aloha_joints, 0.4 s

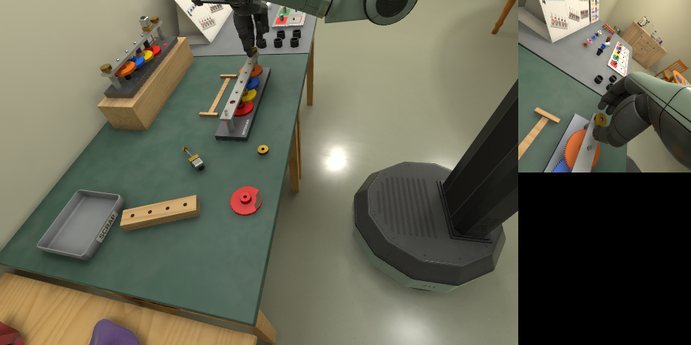R joints -2 34 74 -39 -108 84, 686 -108 923, 1 -1 -100, -9 -100 1, 36, tips 19 28 149, 31 83 150, 8 83 150, -13 50 76. Torso joints 678. Base. Camera 448 664 1310, 24 -58 -78, -97 -20 -15
[-0.029, 0.601, 1.295, -0.688, -1.893, 1.464, 0.32, 0.019, 0.028, 0.149, 0.031, 0.083, 0.150, 0.008, 0.083, 0.150, -0.013, 0.050, 0.076, 0.678, 0.000, 0.000, 0.000]

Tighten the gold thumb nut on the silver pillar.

[-0.008, 0.484, 1.498, -0.625, -1.732, 1.101, 0.31, 0.019, 0.028, 0.149, 0.031, 0.084, 0.150, 0.008, 0.083, 0.150, -0.013, 0.049, 0.079, 0.678, 0.000, 0.000, 0.000]
